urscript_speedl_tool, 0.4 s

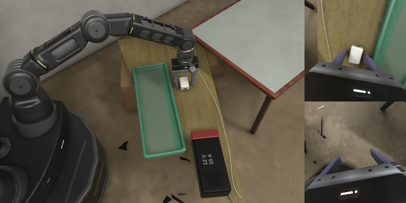R -198 801 14, 0 100 0, -14 0 -99, 110. L 68 931 750, 0 100 0, -100 0 -7, 63. Camera 1186, -7 82 57, 100 9 0

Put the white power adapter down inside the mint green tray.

speedl(in_tool([0.000, 0.000, 0.000, 0.00, 0.00, 0.00]), a=5) # right
rq_move(0) # right
speedl(in_tool([-0.001, 0.002, 0.000, -0.01, 0.00, 0.00]), a=5) # left
rq_move(177) # left
